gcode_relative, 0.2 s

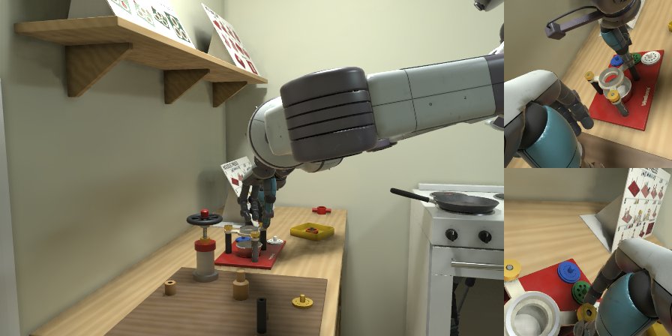R 755 -197 112, 0 0 -100, 61 -79 0, 9, tips 22 36 153, 24 78 155, 8 53 89. L 677 48 189, 0 0 -100, -80 60 0, 49, tips 21 -23 153, 30 -93 155, 6 -93 154. Base. Camera 281 1089 457, 37 -92 -12, -93 -37 -1

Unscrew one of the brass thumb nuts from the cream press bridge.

T1 G91 G1 X-0.3 Y-0.5 Z0.0 A0.0 B0.0 C5.8 S0.0
T1 M100 (middle) 0.0 0.3 -3.7
T2 G91 G1 X0.0 Y0.0 Z0.0 A0.0 B0.0 C0.0 S49.4
